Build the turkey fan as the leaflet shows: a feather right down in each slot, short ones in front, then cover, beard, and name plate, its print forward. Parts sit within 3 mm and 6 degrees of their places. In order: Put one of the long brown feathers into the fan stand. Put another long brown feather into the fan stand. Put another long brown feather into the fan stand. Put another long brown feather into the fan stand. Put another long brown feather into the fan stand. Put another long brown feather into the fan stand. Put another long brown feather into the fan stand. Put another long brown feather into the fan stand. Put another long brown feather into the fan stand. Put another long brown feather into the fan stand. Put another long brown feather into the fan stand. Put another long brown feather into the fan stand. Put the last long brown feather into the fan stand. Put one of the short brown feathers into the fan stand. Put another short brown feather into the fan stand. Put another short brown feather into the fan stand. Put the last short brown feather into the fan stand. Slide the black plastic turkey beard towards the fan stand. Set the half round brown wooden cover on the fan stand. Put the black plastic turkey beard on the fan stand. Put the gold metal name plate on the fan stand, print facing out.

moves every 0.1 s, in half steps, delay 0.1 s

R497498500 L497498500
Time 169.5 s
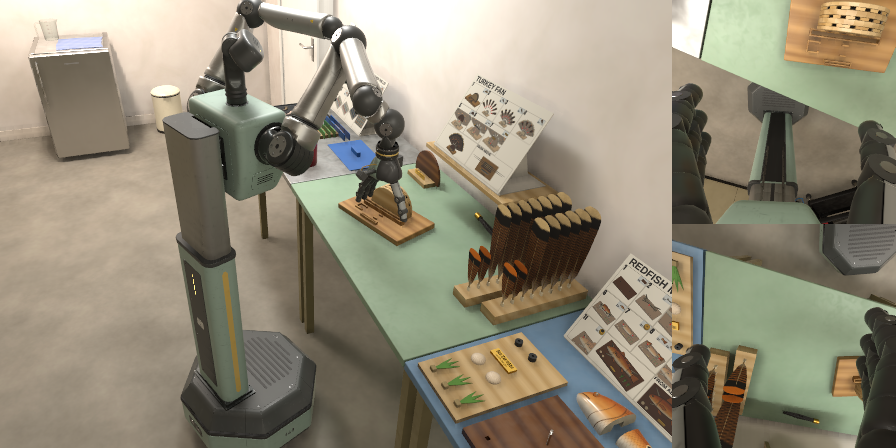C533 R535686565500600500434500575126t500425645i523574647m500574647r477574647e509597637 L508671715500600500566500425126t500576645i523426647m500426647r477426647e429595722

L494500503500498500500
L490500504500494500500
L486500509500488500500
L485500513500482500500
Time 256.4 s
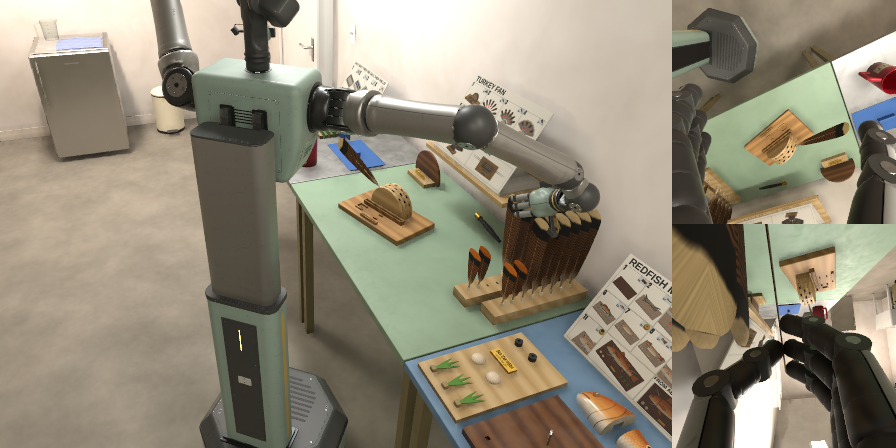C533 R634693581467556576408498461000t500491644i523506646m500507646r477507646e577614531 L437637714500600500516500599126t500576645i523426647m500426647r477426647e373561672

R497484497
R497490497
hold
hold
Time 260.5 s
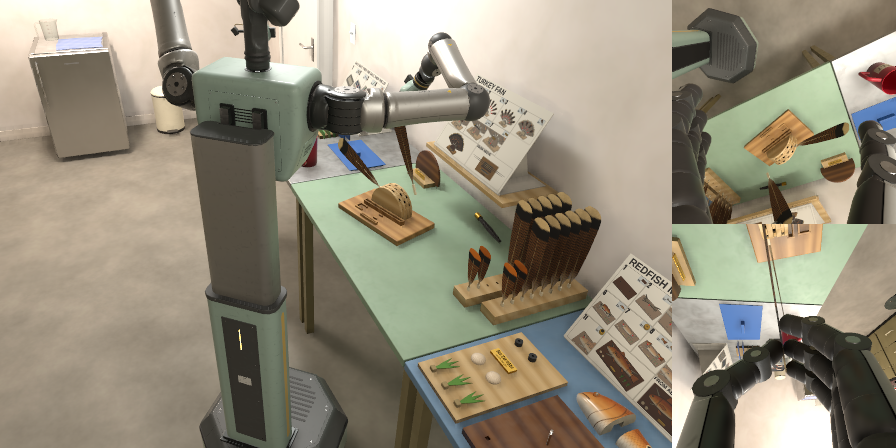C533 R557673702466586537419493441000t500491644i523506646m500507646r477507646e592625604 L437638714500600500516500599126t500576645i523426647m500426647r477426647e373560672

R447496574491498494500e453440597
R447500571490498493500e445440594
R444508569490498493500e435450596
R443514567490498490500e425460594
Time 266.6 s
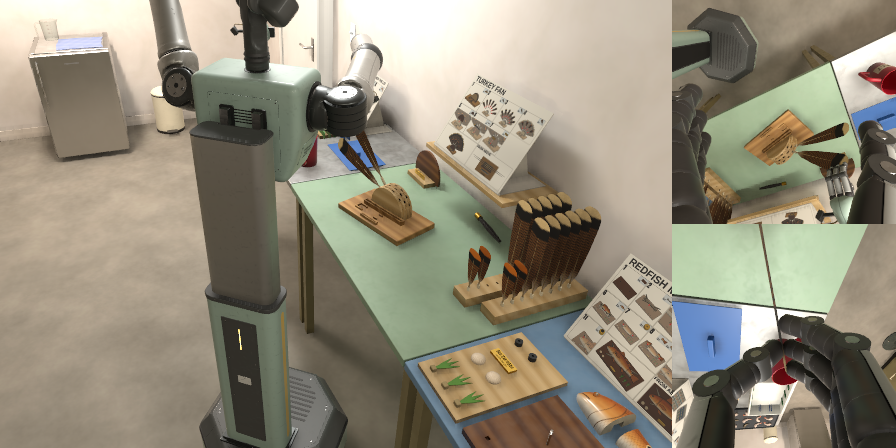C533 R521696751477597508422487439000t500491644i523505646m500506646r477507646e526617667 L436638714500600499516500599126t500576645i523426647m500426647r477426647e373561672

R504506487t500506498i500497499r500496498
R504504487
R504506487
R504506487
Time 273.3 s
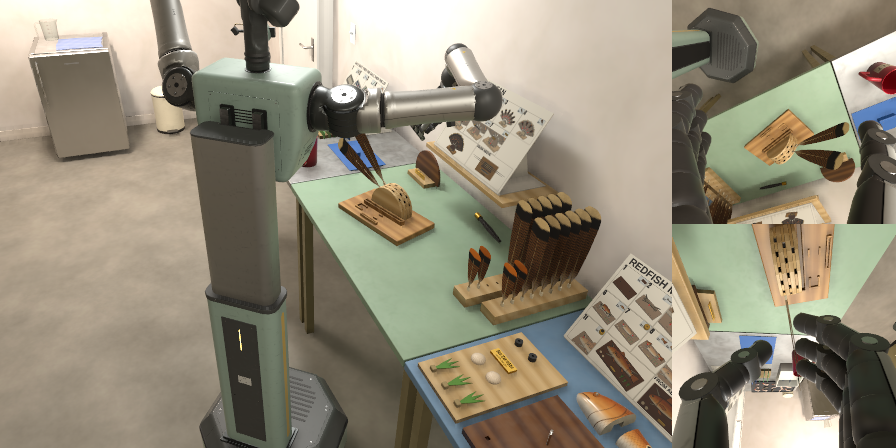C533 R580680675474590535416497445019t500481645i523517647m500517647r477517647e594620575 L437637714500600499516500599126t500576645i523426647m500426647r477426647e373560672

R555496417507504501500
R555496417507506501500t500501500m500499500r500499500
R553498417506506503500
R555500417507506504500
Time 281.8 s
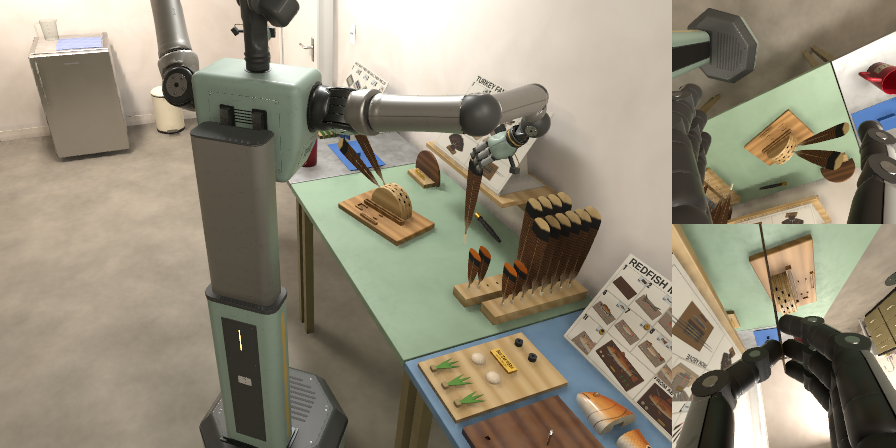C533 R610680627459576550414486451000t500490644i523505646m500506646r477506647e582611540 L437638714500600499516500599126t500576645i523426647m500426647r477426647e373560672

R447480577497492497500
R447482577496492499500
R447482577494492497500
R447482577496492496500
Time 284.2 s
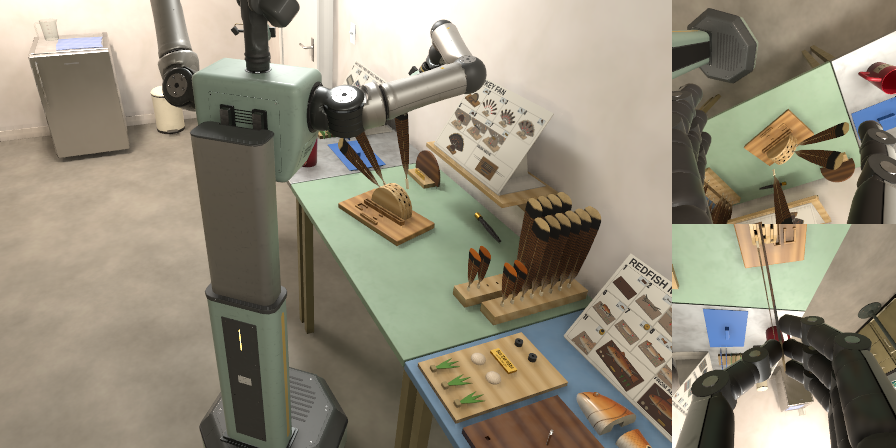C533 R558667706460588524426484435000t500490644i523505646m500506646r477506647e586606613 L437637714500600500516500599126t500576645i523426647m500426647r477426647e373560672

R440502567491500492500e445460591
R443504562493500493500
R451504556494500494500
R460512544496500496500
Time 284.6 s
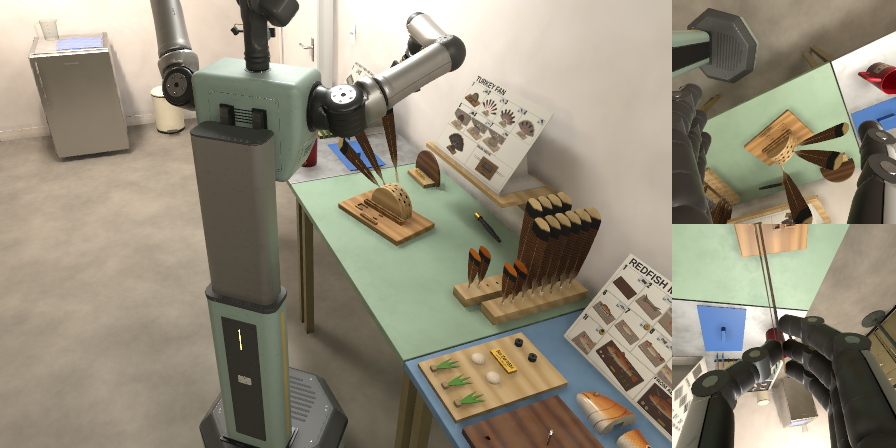C533 R546668720465592518425484436000t500490644i523505646m500506646r477506647e575600631 L437638714500600499516500599126t500576645i523426647m500426647r477426647e373560672

R467516537497500497500
R475516529
R479514522
R486510514500502497500
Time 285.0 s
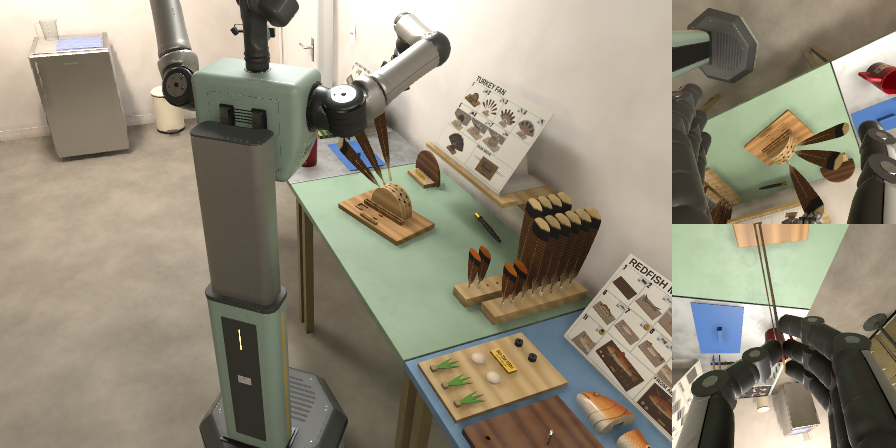C533 R541672727466592517425484436000t500490644i523505646m500506646r477506647e569601638 L437638714500600500516500599126t500576645i523426647m500426647r477426647e373560672

R490506507
R493502502500500500500t500506498r500495498
hold
hold
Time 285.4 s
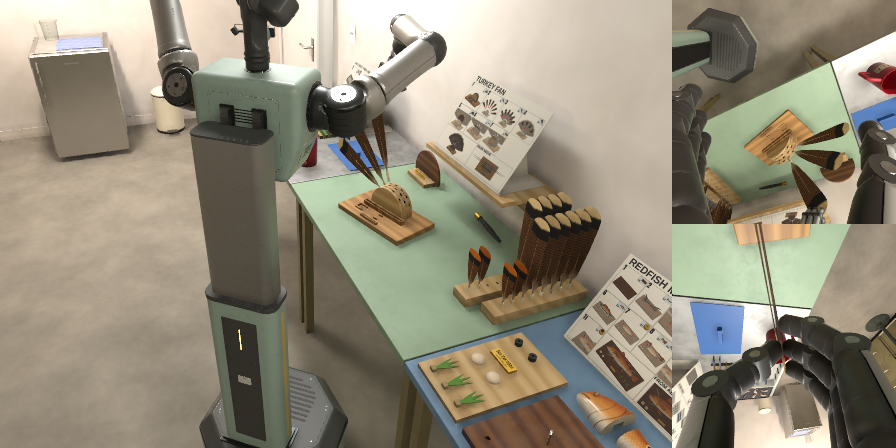C533 R539673729466593516424484437000t500490644i523505646m500506646r477506646e567602641 L437638714500600500516500599126t500576645i523426647m500426647r477426647e373560672

hold
R500498497
hold
R499500496
R499502496501498499500
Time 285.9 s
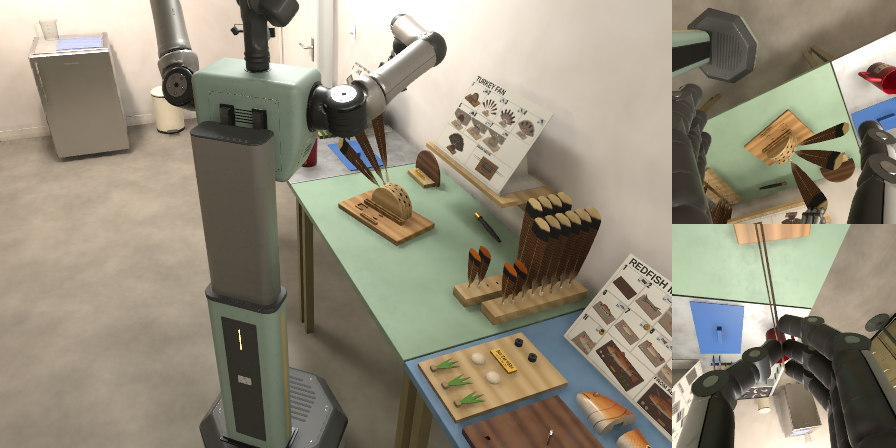C533 R539673729466593517424484437000t500490644i523505646m500506646r477506646e567602641 L437637714500600500516500599126t500576645i523426647m500426647r477426647e373560672

R500502494503498497500
R501504493
R500502494501500499500
R500502494501498499500
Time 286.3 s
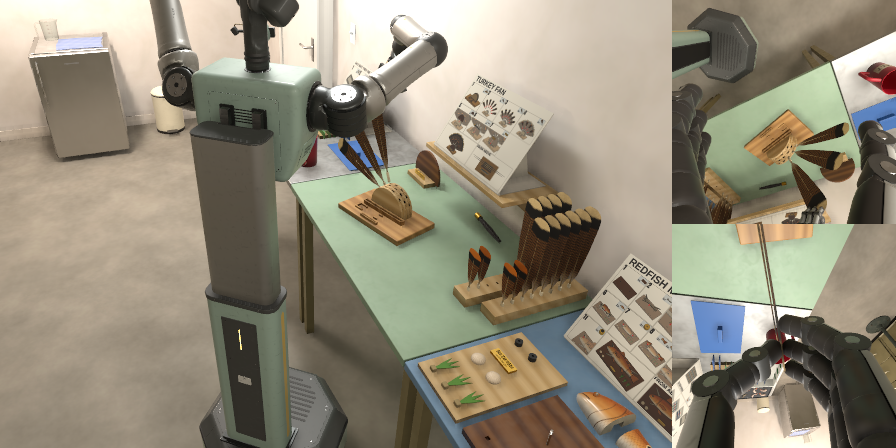C533 R539674728467593517425486436000t500490644i523505646m500506646r477506646e568602640 L437638714500600499516500599126t500576645i523426647m500426647r477426647e373560672

hold
hold
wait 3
R500498494
hold
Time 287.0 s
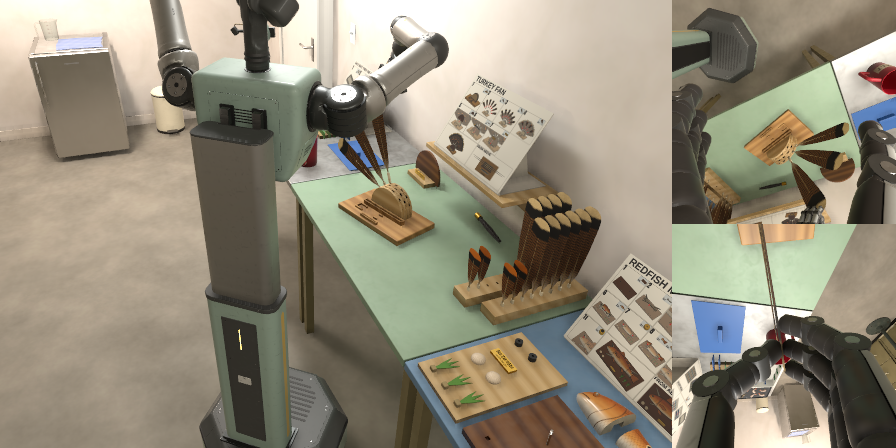C533 R540674728468593518425486435000t500490644i523505646m500506646r477506646e568602639 L437638714500600499516500599126t500576645i523426647m500426647r477426647e373560672

hold
hold
R499500499
R499502499
R499506499
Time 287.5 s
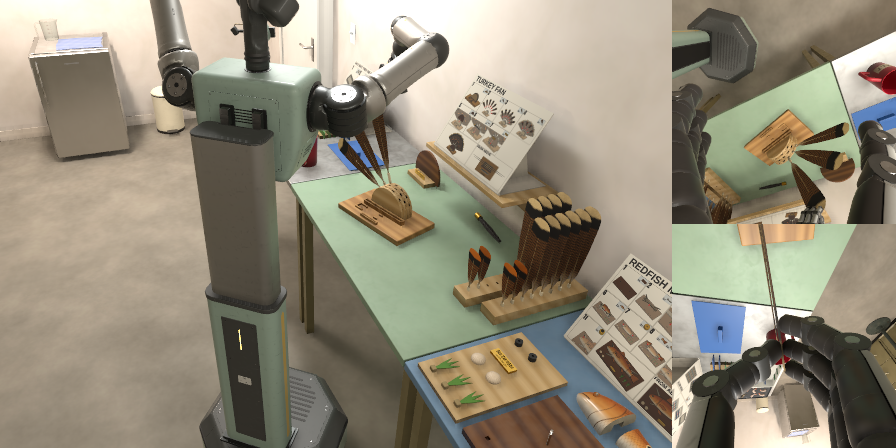C533 R540675728468593518425486435000t500490644i523505646m500506646r477506646e569602639 L437637714500600500516500599126t500576645i523426647m500426647r477426647e373560672

R500506497
R500506494
R501506493
R500506494
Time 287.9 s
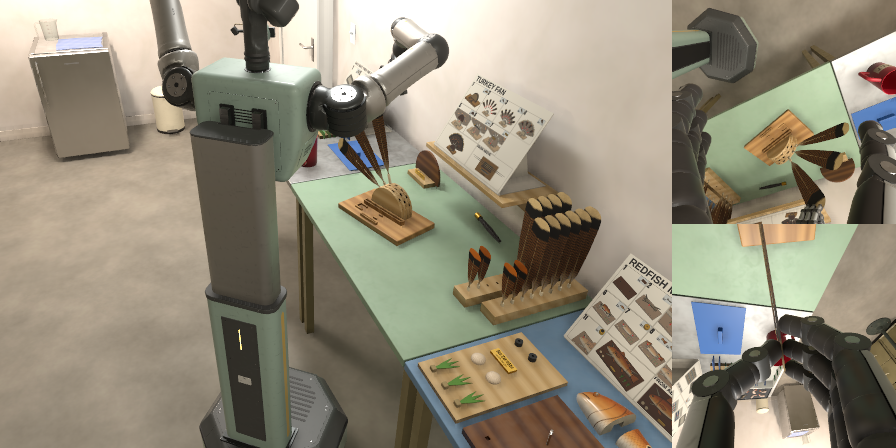C533 R540676728468593517425486435000t500490644i523505646m500506646r477506646e569603639 L437638714500600499516500599126t500576645i523426647m500426647r477426647e373560672

R500506494
R500506494
R500506494
R501506496
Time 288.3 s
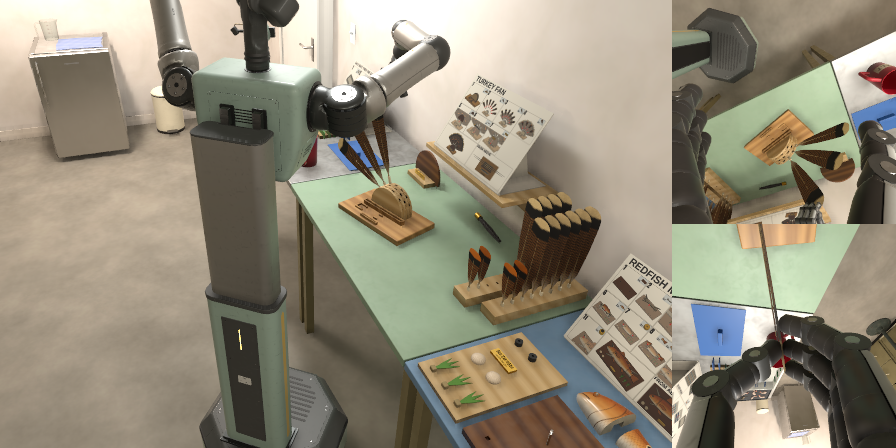C533 R540678727468593517425486435000t500490644i523505646m500506646r477506646e570604639 L437637714500600500516500599126t500576645i523426647m500426647r477426647e373560672

R501506496
R500508494
R500508494
R501506493
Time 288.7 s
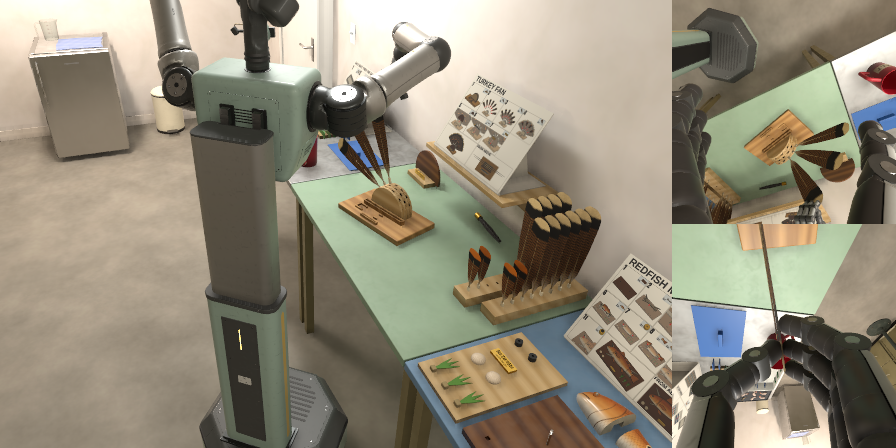C533 R541680727468593518425486435000t500490644i523505646m500506646r477506646e570605639 L437638714500600499516500599126t500576645i523426647m500426647r477426647e373560672

R501506493
R500508494
R499508496
R501506496
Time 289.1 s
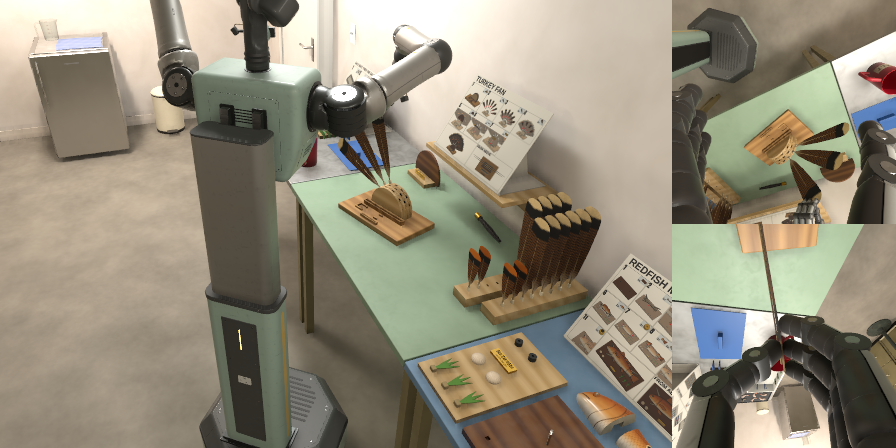C533 R541682726468593518425486435000t500490644i523505646m500506646r477506646e571606638 L437637714500600500516500599126t500576645i523426647m500426647r477426647e373560672

R501506493
R501508493
R499498499
hold
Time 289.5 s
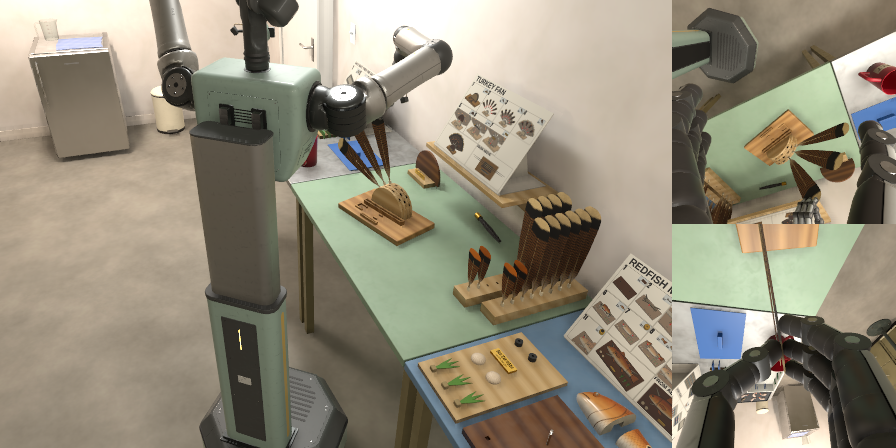C533 R541682726468593518425487435000t500490644i523505646m500506646r477506646e572606638 L436637714500600500516500599126t500576645i523426647m500426647r477426647e373560672

hold
hold
hold
hold
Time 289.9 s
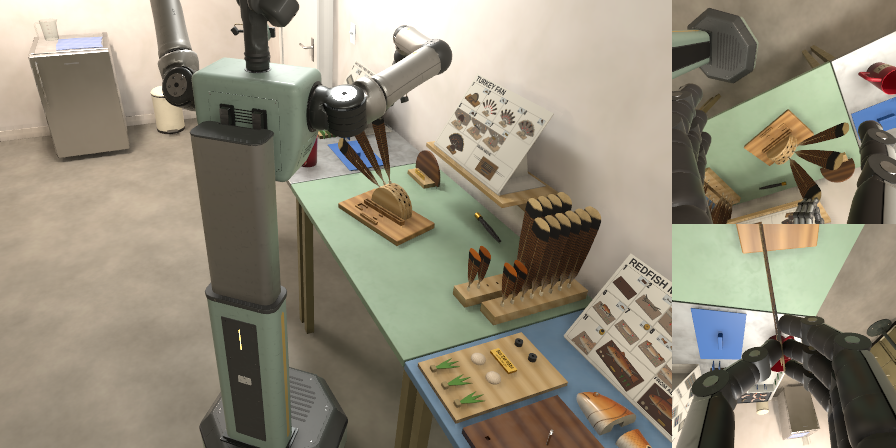C533 R541682726468593518425486435000t500490644i523505646m500506646r477506646e571606638 L437638714500600499516501599126t500576645i523426647m500426647r477426647e373560672

Rt500504498i500498499m500499499r500498498
Rt500501500i500499500m500499500r500499500
Rt500499500i500501500m500501500r500501500
hold
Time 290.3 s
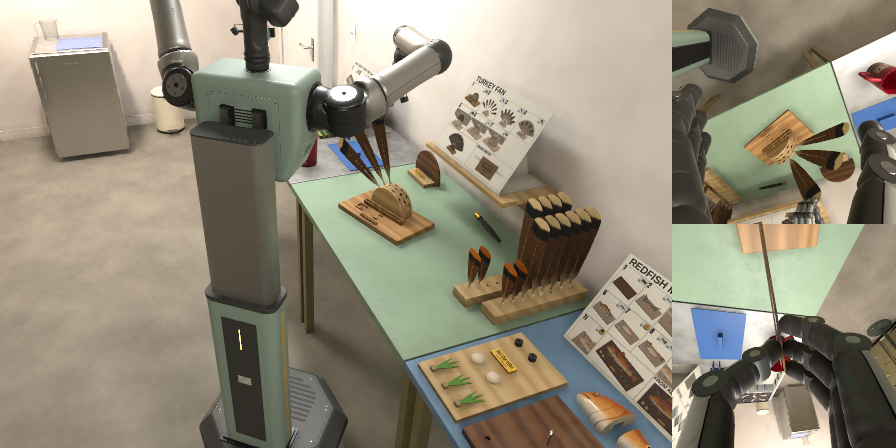C533 R541682726468593518425486435000t500490645i523506646m500506647r477507647e571606638 L437637714500600500516500599126t500576645i523426647m500426647r477426647e373560672

Rt500499500i500501500m500501500r500501500
Rt500498500i500501500m500502500r500501500
Rt500495500i500504500m500505500r500504500
Rt500491500i500510500m500510500r500509500
Ri500510500m500509500r500509500
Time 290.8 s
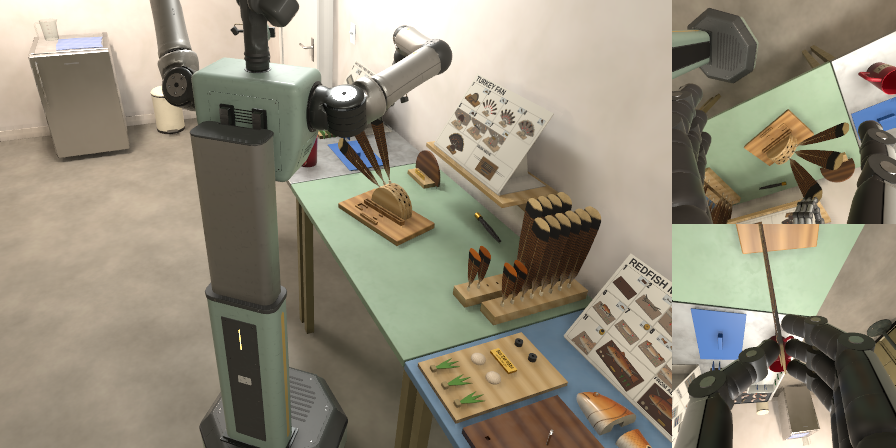C533 R541682726468593517425486435009t500485645i523510646m500511646r477511647e571606638 L437638714500600499516500599126t500576645i523426647m500426647r477426647e373560672

Rt500496500r500507500
hold
Ri500502500
Rm500501500
hold
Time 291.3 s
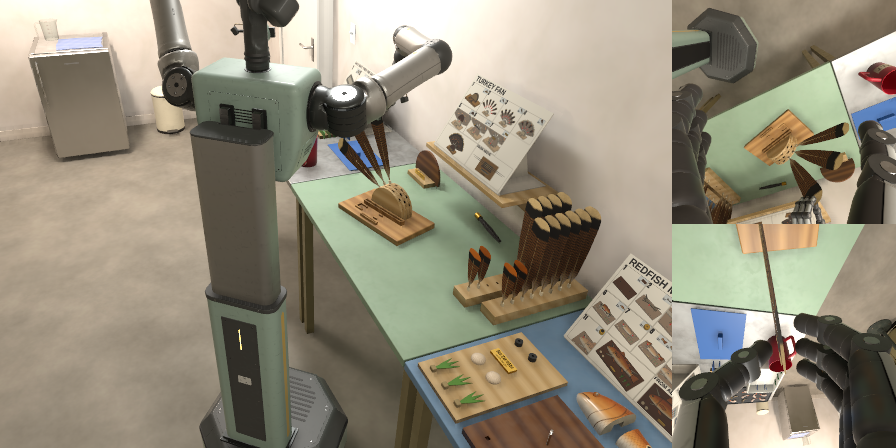C533 R541682726468593518425486435019t500481645i523518646m500518647r477518647e571606638 L437637714500600500516500599126t500576645i523426647m500426647r477426647e373560672

hold
R503488494
R506476491
R514464486
R522462474501502501500
R536472454504504501500
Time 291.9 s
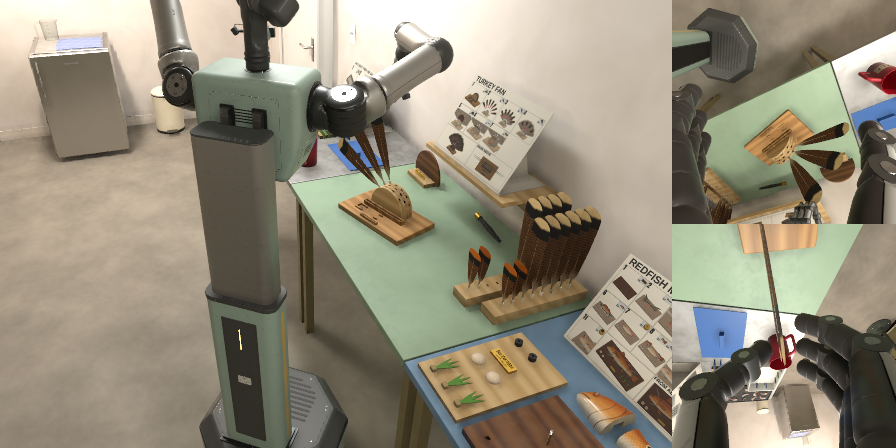C533 R543678725468593518425486435020t500481645i523518646m500518647r477518647e572604637 L437638714500600499516500599126t500576645i523426647m500426647r477426647e373560672

R550486434506504500500
R561494420506506500500
R564496417506506503500
R562500416506506503500
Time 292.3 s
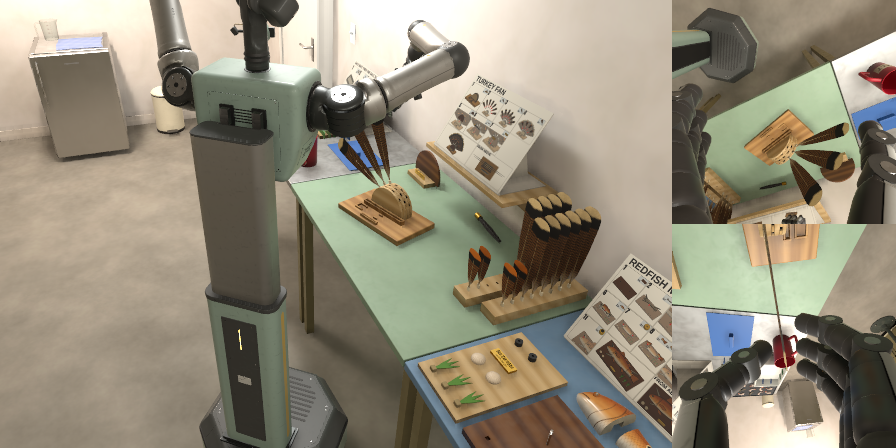C533 R555674711468592523423489438020t500481645i523518646m500518647r477518647e585606616 L437637714500600499516500599126t500576645i523426647m500426647r477426647e373560672

R561502417506506503500i500499500m500499500r500499500
R562500418506506500500e528516408
R562500418506506500500
R561500417506506503500
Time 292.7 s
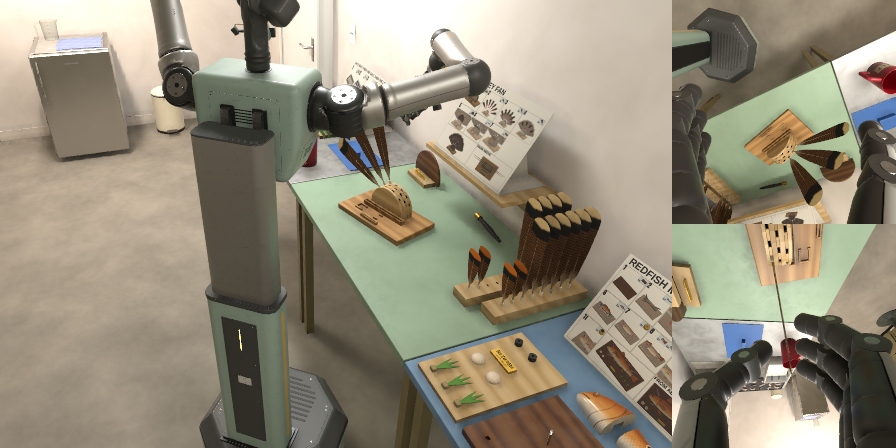C533 R569674693468590529420491441019t500481645i523517646m500517647r477517647e592610594 L437638714500600499516500599126t500576645i523426647m500426647r477426647e373561672

R560500416506506503500i500501500
R560502416504506501500t500501500i500500501
R562502416506506500500
R561502417507506501500i500499500
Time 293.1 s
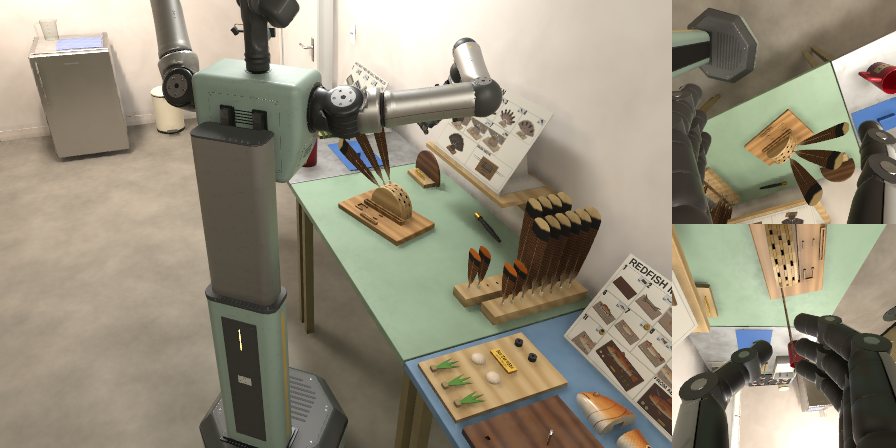C533 R583675675468588535417492445018t500481645i523518647m500517647r477517647e594618574 L437637714500600500516500599126t500576645i523426647m500426647r477426647e373561672

R555504420504506501500m500499500
R550504429504506501500
R544502437504504501500
R537502447503504500500
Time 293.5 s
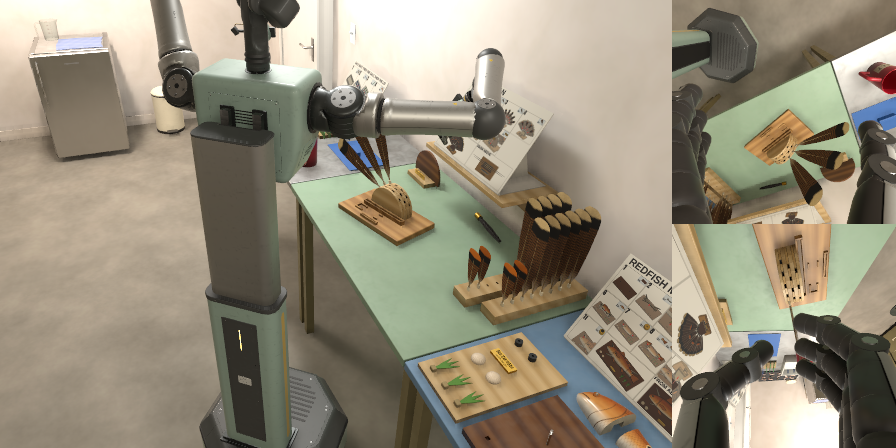C533 R595676660469586540415494448017t500482645i523517647m500517647r477517647e592624563 L437637714500600500516500599126t500576645i523426647m500426647r477426647e373561672

R529502456503504500500e492506470
R522500466
R519500471501502499500
R518500470503502500500
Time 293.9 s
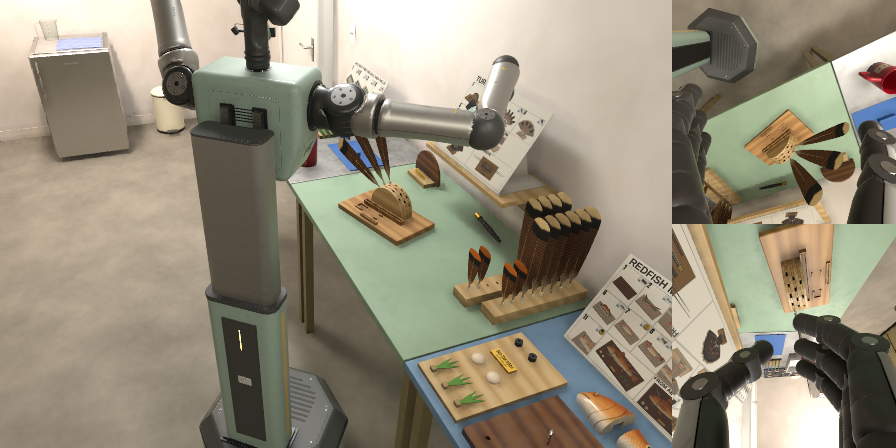C533 R603677650469585543414494449017t500482645i523517647m500516647r477517647e590627555 L437637714500600499516501599126t500576645i523426647m500426647r477426647e373560673

R518500470503502500500
R529502459503504500500t500501500i500499500r500499500
R544504437504506501500t500504498i500498499m500498499r500498499
R555506420506506503500t500501500i500499500m500499500r500499500
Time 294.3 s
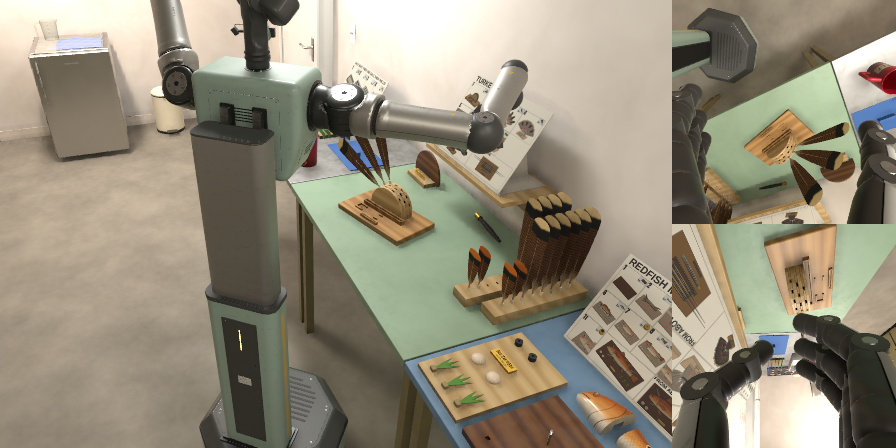C533 R608677644470584545413495451017t500482645i523516647m500516647r477517647e589627551 L437638714500600499516501599126t500576645i523426647m500426647r477426647e373560673

R561506414507506501500
R562508416506506500500e485474472
R558506420506506500500t500503499i500498499m500498499r500498499e488466480
R561504417506506500500t500500501i500500501m500500501r500499500e491460489
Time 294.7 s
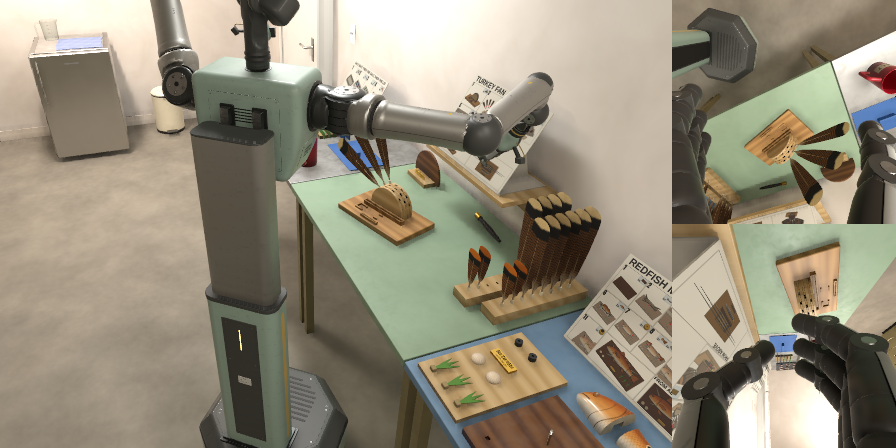C533 R621679627471581550411496455015t500483645i523516646m500515646r477516646e585624543 L437637714500600500516500599126t500576645i523426647m500426647r477426647e373560672

R562504416507508501500i500500501m500501500e496458499
R557510421507506501500t500501500i500500501m500500501e504466515
R555506426506506500500t500499500e510472530
R550508434503506500500t500500499
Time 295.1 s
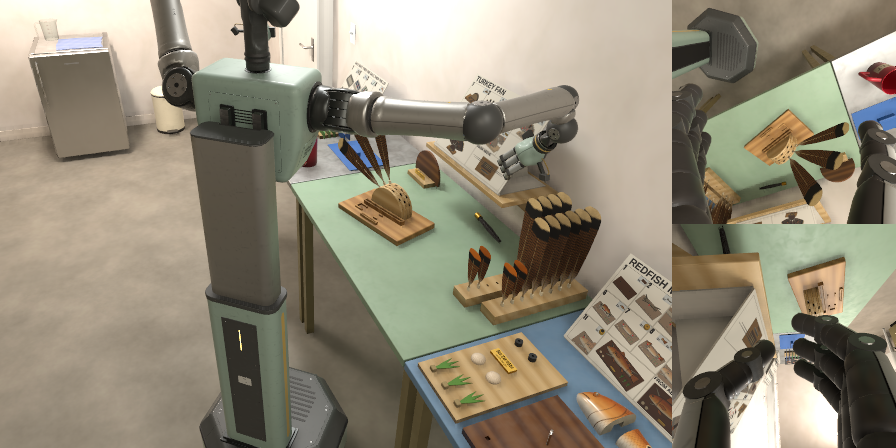C533 R635681609473578556409498459014t500483645i523515647m500515647r477515646e584615543 L437637714500600499516500599126t500576645i523426647m500426647r477426647e373560672

R537510447503504500500t500499500
R528514460e516490538
R524516464500502500500
R522518466500502500500e507492524
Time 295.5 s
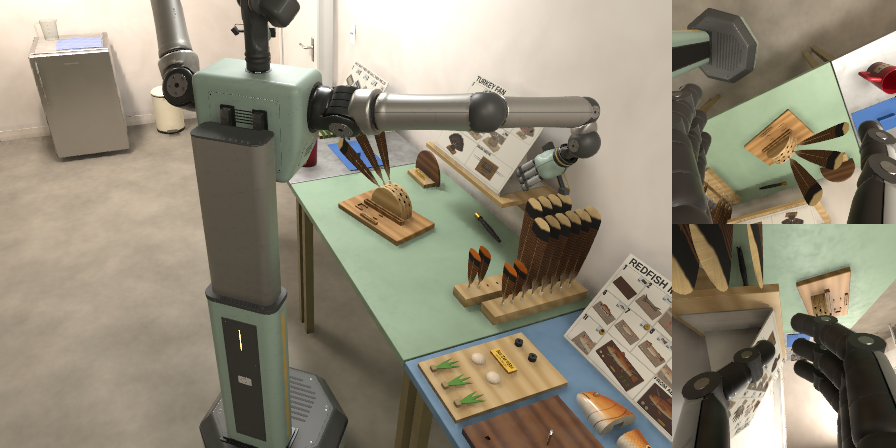C533 R644683598474577559408498461014t500483645i523515647m500515647r477515646e587612551 L437637714500600500516500599126t500576645i523426647m500426647r477426647e373561672

R521526464
R516530466
R514526474
R507516484
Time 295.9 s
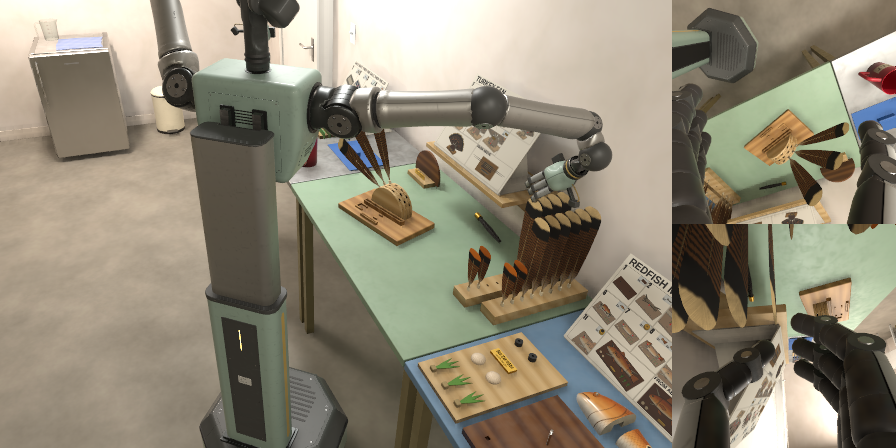C533 R650690590474576559408498462014t500483645i523515647m500515647r477515646e590614556 L437637714500600500516500599126t500576645i523426647m500426647r477426647e373561672

hold
hold
R496496499
hold
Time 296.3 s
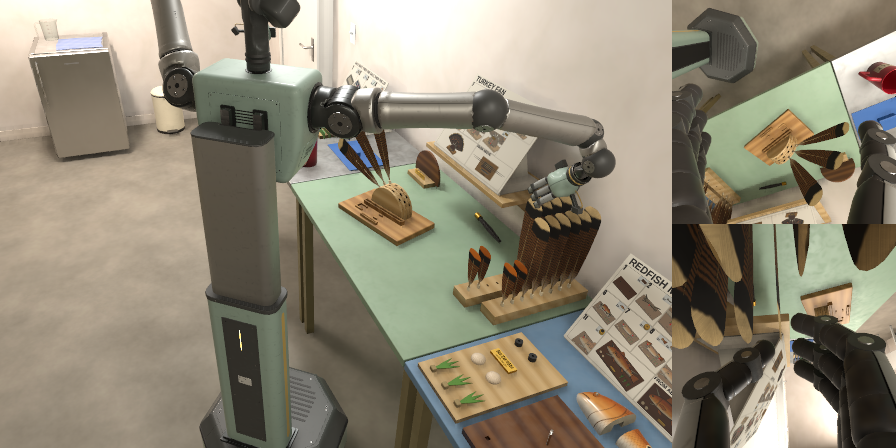C533 R651691589474577559407498462014t500483645i523515647m500515647r477515646e590614557 L437637714500600500516500599126t500576645i523426647m500426647r477426647e373561672

hold
R497504497
R497510497
R494516497
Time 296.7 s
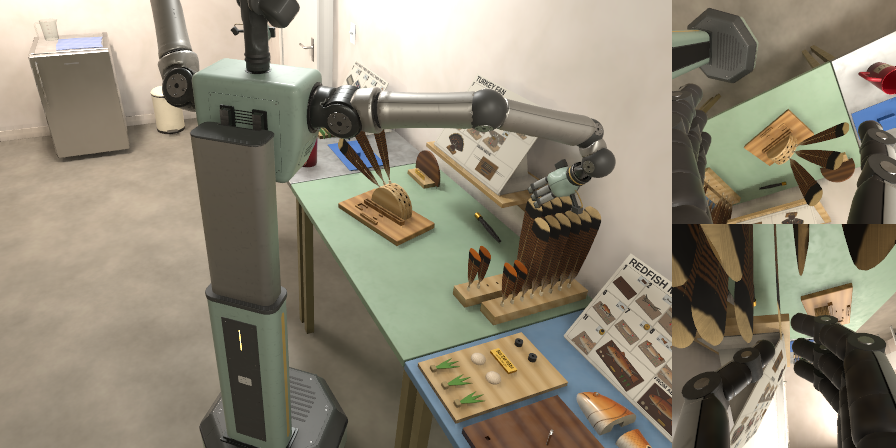C533 R651692589474577559407498462014t500483645i523515647m500515647r477515646e590615557 L437637714500600500516500599126t500576645i523426647m500426647r477426647e373561672

R496520499
R496524499
R494524497
R496518499
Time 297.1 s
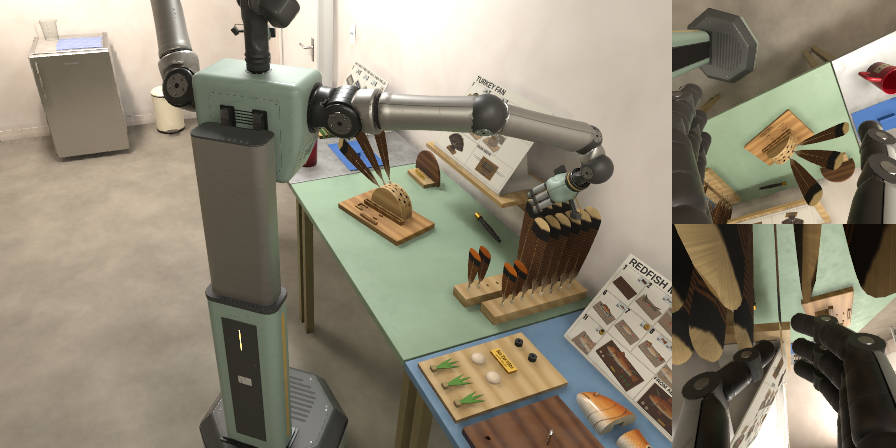C533 R651697589474577559407498462014t500483645i523515647m500515647r477515646e590619557 L437637714500600500516500599126t500576645i523426647m500426647r477426647e373561672

R496512499
R496506499
hold
hold
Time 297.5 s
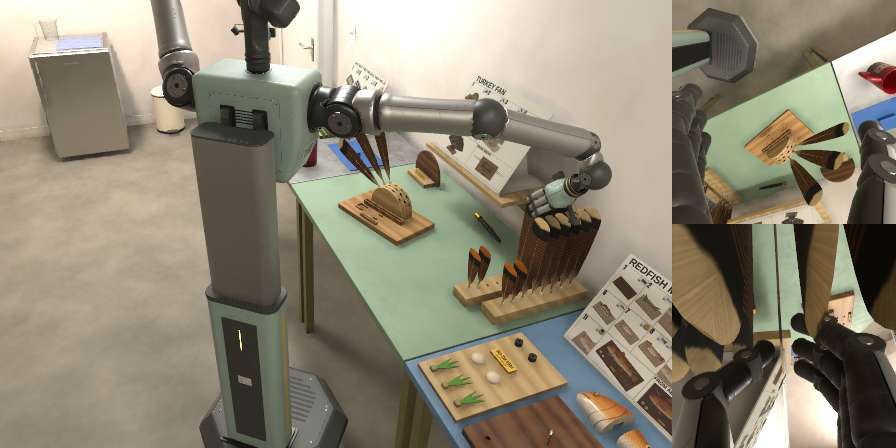C533 R651700589474577559407498462014t500483645i523515647m500515647r477515646e591620557 L437637714500600500516500599126t500576645i523426647m500426647r477426647e373561672

Rt500501500i500497499m500497499r500499500
Rt500504500i500494499m500494499r500495500
hold
Rt500504500i500495500m500495500r500495500
Rt500504500i500496500m500496500r500495500
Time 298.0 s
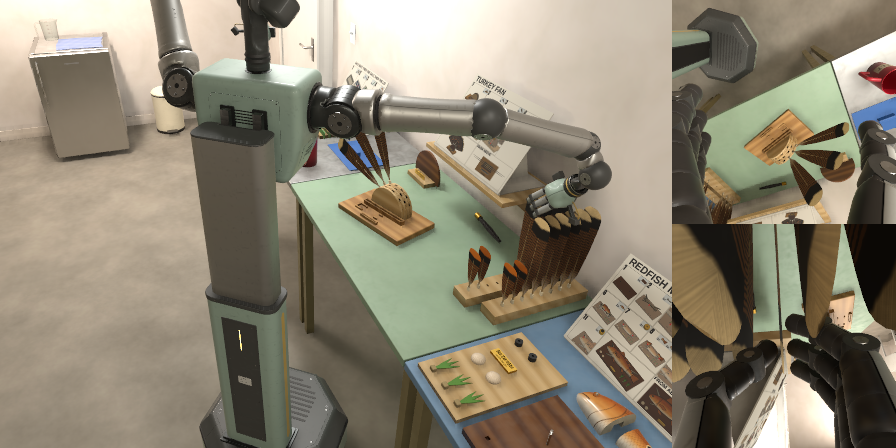C533 R651700589474577559407498462006t500486645i523510646m500510646r477511647e591620558 L437637714500600500516500599126t500576645i523426647m500426647r477426647e373561672

Rt500504500i500496500m500496500r500495500
Rt500504500i500496500m500496500r500495500
Rt500505500r500496500
Rt500502499i500499499m500499499r500499499
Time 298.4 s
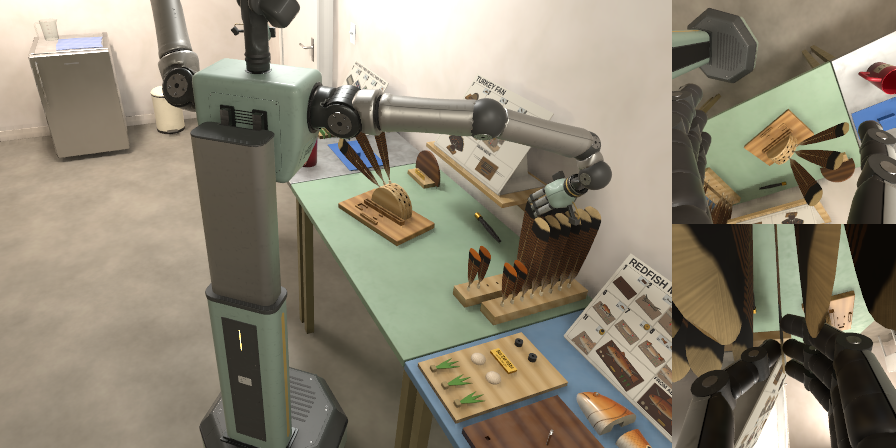C533 R651700589474577559407498462000t500489645i523506647m500506647r477506647e591620557 L437637714500600500516500599126t500576645i523426647m500426647r477426647e373561672

Rt500505497i500498498m500498498r500498498
Rt500508496i500496498m500496498r500497498
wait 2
Rr500496499
hold
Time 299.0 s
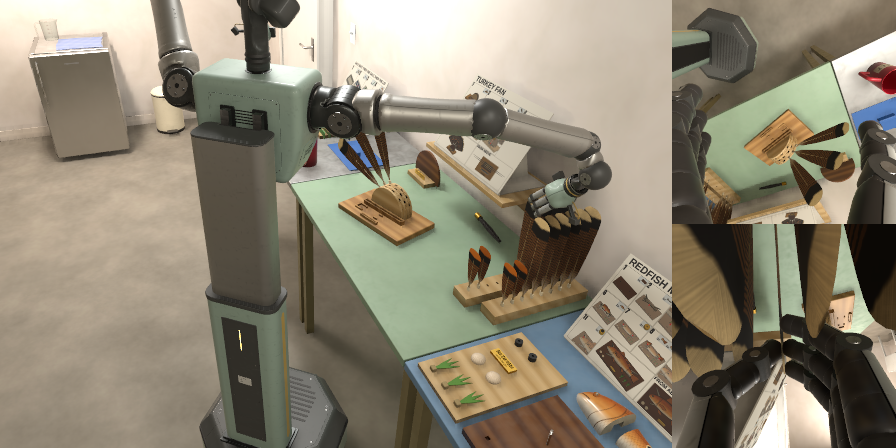C533 R651700589474577559407498462000t500490644i523506646m500506646r477506646e591620557 L437637714500600500516500599126t500576645i523426647m500426647r477426647e373561672

hold
hold
hold
R493496499
hold
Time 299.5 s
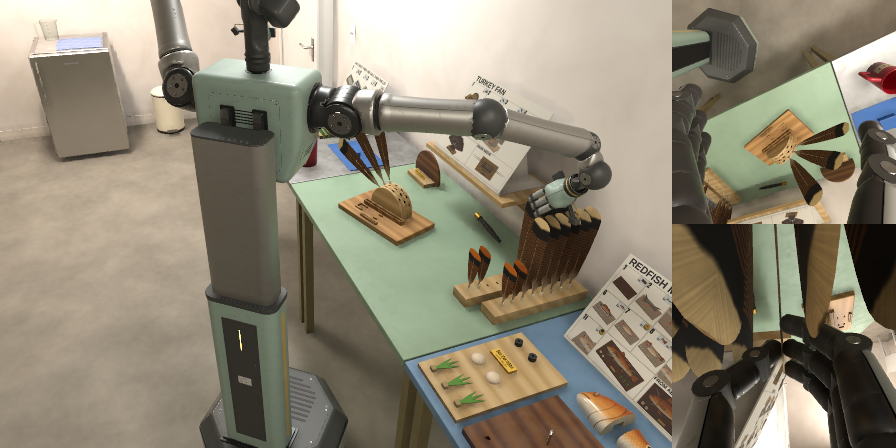C533 R651700589474577559407498462000t500490644i523506646m500506646r477506646e591620557 L437637714500600500516500599126t500576645i523426647m500426647r477426647e373561672

hold
hold
R496494499500498503500
R496490499
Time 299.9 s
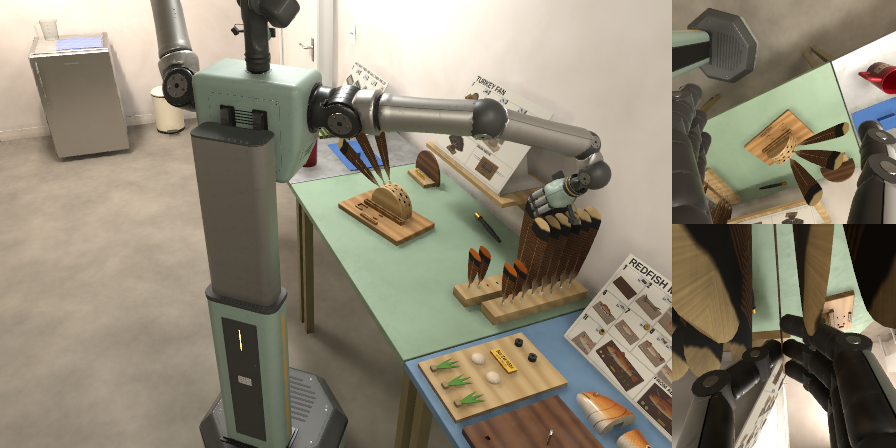C533 R651700589474577559408498462000t500490644i523506646m500506646r477506646e591620558 L437637714500600500516500599126t500576645i523426647m500426647r477426647e373561672

R497486500499496504500
R497484500497496506500
R496484499497494509500
R496480499497494509500
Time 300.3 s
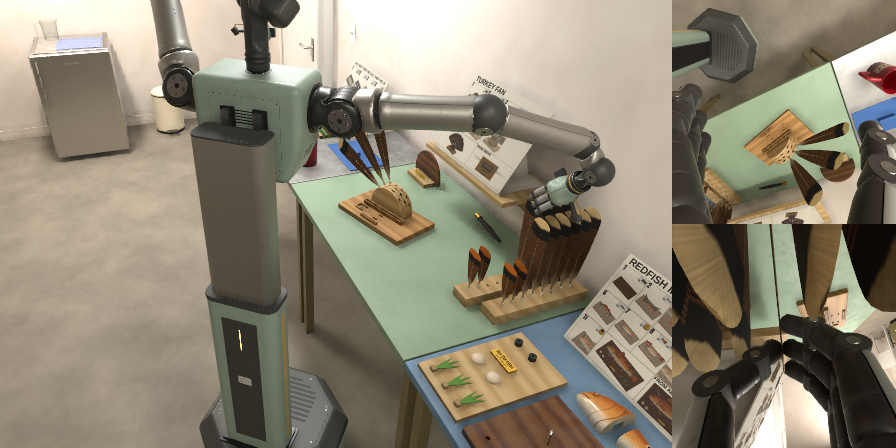C533 R651697589469576557409493459000t500490644i523506646m500506646r477506646e591617559 L437637714500600500516500599126t500576645i523426647m500426647r477426647e373561672

R496472499497496506500
R494464500499498504500
R483462503
R466464506
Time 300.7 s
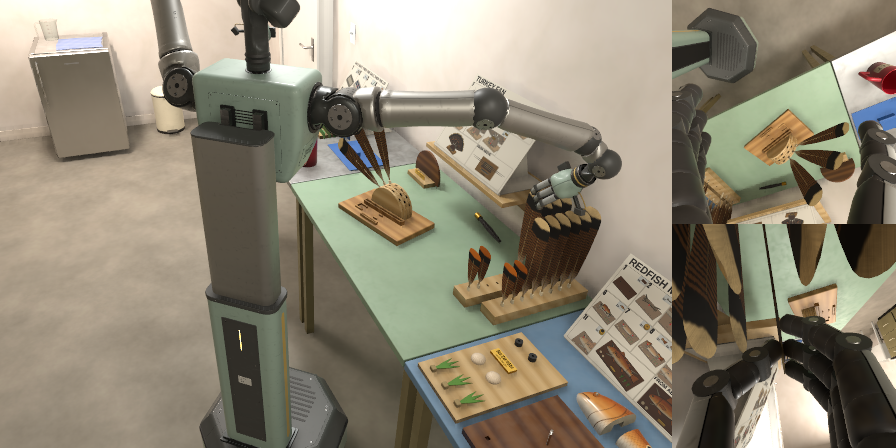C533 R651692589464576555411489457000t500490644i523506646m500506646r477506647e591614561 L437637714500600500516500599126t500576645i523426647m500426647r477426647e373561672

R451470511
R438478512
R437484516
R441484523
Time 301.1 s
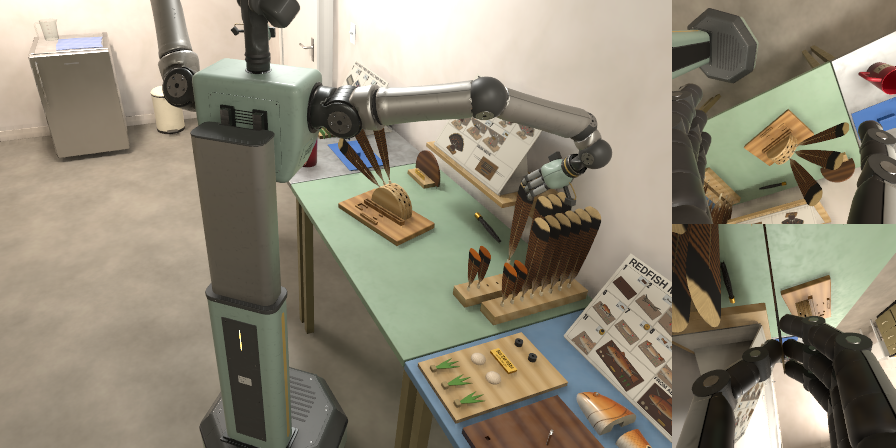C533 R642687592464576555410489457000t500490644i523506646m500506646r477506647e587606555 L437638714500600499516500599126t500576645i523426647m500426647r477426647e373561672

R442486528
R443484539e475496451
R439482557
R439482572
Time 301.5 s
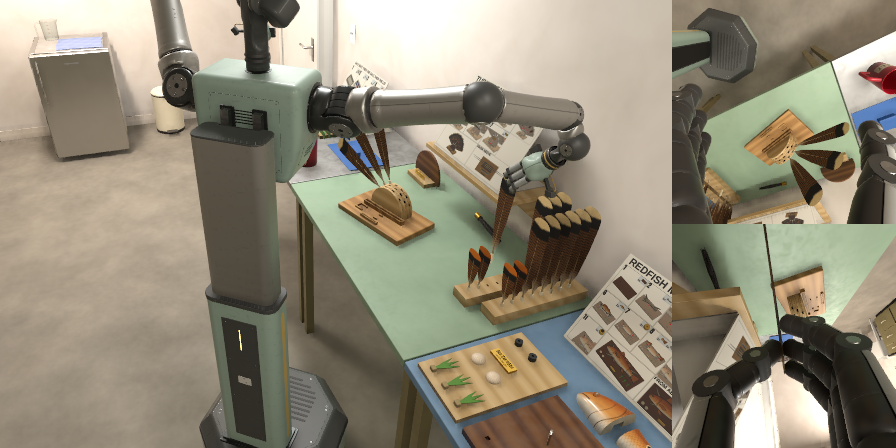C533 R631684598464576555411488457000t500490644i523506646m500506646r477506647e582605542 L437637714500600499516500599126t500576645i523426647m500426647r477426647e373561672

R443482576
R446482576500498500500
R447482574
R446480576501496501500
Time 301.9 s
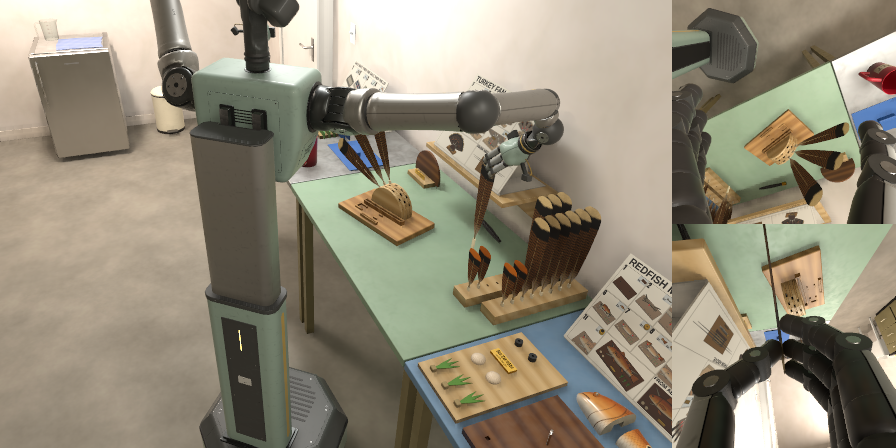C533 R617680617464576554411488456000t500490644i523506646m500506646r477506647e579609536 L437638714500600499516500599126t500576645i523426647m500426647r477426647e373560672

R446480576501494501500
R447480577500494500500
R449480576500492500500
R449480576501490499500
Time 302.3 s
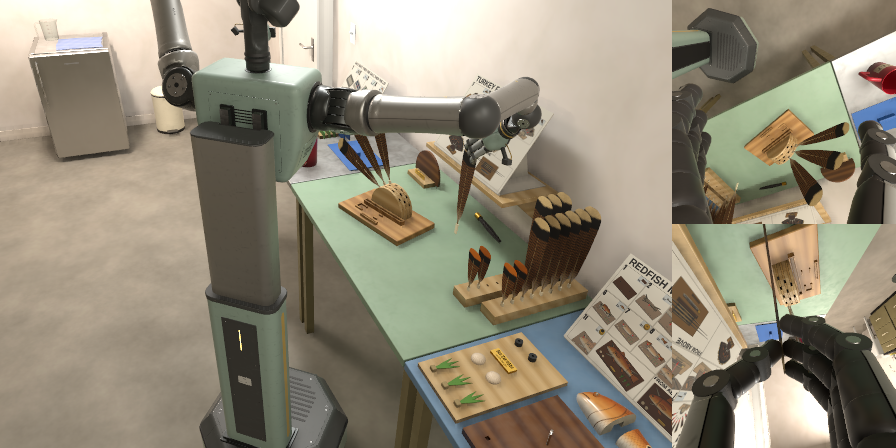C533 R606676634461576552413488453000t500490644i523506646m500506646r477506647e582612540 L437637714500600500516500599126t500576645i523426647m500426647r477426647e373560672

R449482576503488500500
R449482576501488501500
R449482576500490500500
R450480577500490500500
